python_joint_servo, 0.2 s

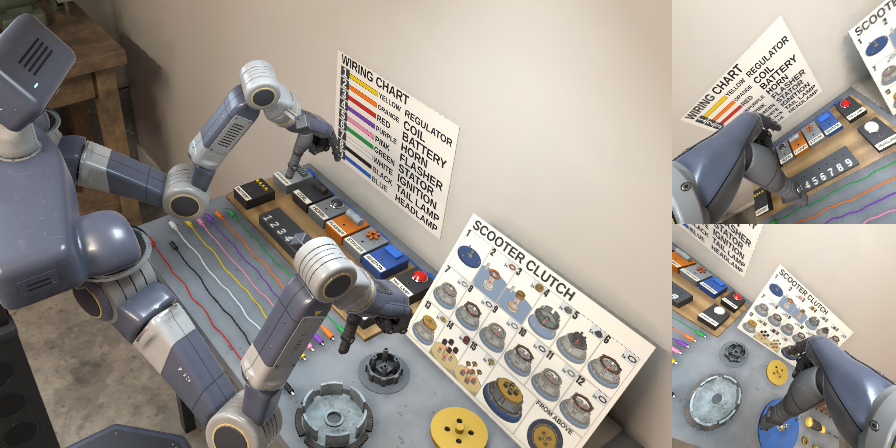R joints 70 64 -23 100 58 -116 -6, 409 -457 273, 0 0 -100, 100 0 0, 72, tips 15 -12 123, 16 105 124, 6 43 74, -10 40 66, -21 39 60. L joints -30 74 -5 71 -16 -112 23, 564 -47 304, 0 0 -100, -100 0 0, 72, tips 15 12 123, 15 -105 124, 6 -43 74, -10 -40 66, -21 -39 60. Torso joints 560. Base. Camera -101 -1022 1114, 46 62 -63, 82 -57 4
right.servo_j([1.215, 1.111, -0.410, 1.737, 1.014, -2.017, -0.112])
right.gripper.move(0.072)
right.move_thumb(0.015, -0.012, 0.123)
right.move_index(0.016, 0.105, 0.124)
right.move_middle(0.006, 0.043, 0.074)
right.move_ring(-0.010, 0.040, 0.066)
right.move_little(-0.021, 0.039, 0.060)
left.servo_j([-0.527, 1.286, -0.084, 1.242, -0.274, -1.955, 0.396])
left.gripper.move(0.072)
left.move_thumb(0.015, 0.012, 0.123)
left.move_index(0.015, -0.105, 0.124)
left.move_middle(0.006, -0.043, 0.074)
left.move_ring(-0.010, -0.040, 0.066)
left.move_little(-0.021, -0.039, 0.060)
torso.move(0.560)
base.move(0.000, 0.000, 0.000)

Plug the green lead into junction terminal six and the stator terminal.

right.servo_j([1.218, 1.071, -0.474, 1.789, 1.006, -1.974, -0.064])
right.gripper.move(0.058)
right.move_thumb(0.015, 0.000, 0.124)
right.move_index(0.015, 0.094, 0.125)
right.move_middle(0.007, 0.043, 0.074)
right.move_ring(-0.010, 0.040, 0.067)
right.move_little(-0.021, 0.039, 0.059)
left.servo_j([-0.495, 1.221, -0.077, 1.335, -0.266, -1.975, 0.364])
left.gripper.move(0.055)
left.move_thumb(0.015, 0.000, 0.125)
left.move_index(0.015, -0.088, 0.126)
torso.move(0.559)
